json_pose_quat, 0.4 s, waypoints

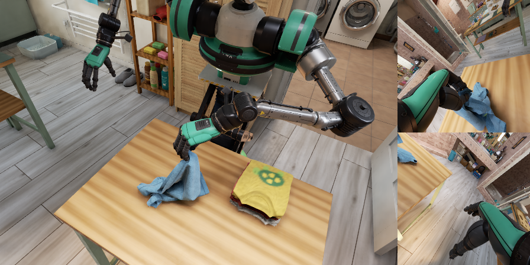R 326 -437 177, 0 0 -100, 100 0 0, 96, tips 15 -12 123, 21 106 124, 4 106 125, -13 107 122, -28 104 102. L 494 39 197, 12 -17 -98, -57 79 -21, 1, tips 16 -42 122, 22 -58 126, 3 -56 125, -13 -52 122, -28 -53 109. Base. Camera 922 263 745, -65 -29 -70, -46 89 6
{"right": {"position": [0.326, -0.437, 0.177], "rotation": [0.000, -0.707, -0.707, 0.000], "gripper": 0.096, "thumb": [0.015, -0.012, 0.123], "index": [0.021, 0.106, 0.124], "middle": [0.004, 0.106, 0.125], "ring": [-0.013, 0.107, 0.122], "little": [-0.028, 0.104, 0.102]}, "left": {"position": [0.494, 0.039, 0.197], "rotation": [0.031, -0.304, 0.947, -0.102], "gripper": 0.001, "thumb": [0.016, -0.042, 0.122], "index": [0.022, -0.058, 0.126], "middle": [0.003, -0.056, 0.125], "ring": [-0.013, -0.052, 0.122], "little": [-0.028, -0.053, 0.109]}, "base": [0.000, 0.000, 0.000]}

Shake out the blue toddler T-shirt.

{"left": {"position": [0.503, 0.045, 0.269], "rotation": [0.052, -0.314, 0.936, -0.152], "gripper": 0.000, "thumb": [0.018, -0.063, 0.112], "index": [0.020, -0.041, 0.119], "middle": [0.004, -0.047, 0.122], "ring": [-0.013, -0.050, 0.121], "little": [-0.028, -0.054, 0.109]}, "base": [0.000, 0.000, -0.001]}
